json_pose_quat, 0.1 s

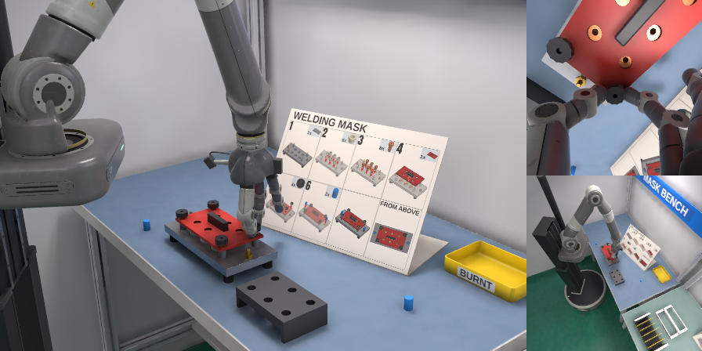R 422 139 94, 0 0 -100, 32 95 0, 19, tips 0 -21 175, 30 94 176, 0 21 177, -30 102 174. Base. Camera 397 -1122 685, 4 93 -36, 100 -5 -3
{"arm": {"position": [0.422, 0.139, 0.094], "rotation": [0.001, -0.160, -0.987, -0.002], "gripper": 0.019, "thumb": [0.000, -0.021, 0.175], "index": [0.030, 0.094, 0.176], "middle": [0.000, 0.021, 0.177], "ring": [-0.030, 0.102, 0.174]}, "base": [0.000, 0.000, 0.000]}

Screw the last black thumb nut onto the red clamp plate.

{"arm": {"position": [0.422, 0.138, 0.094], "rotation": [0.001, -0.181, -0.984, 0.001], "gripper": 0.004, "thumb": [0.000, 0.005, 0.162], "middle": [0.000, -0.021, 0.154], "ring": [-0.030, 0.101, 0.174]}}
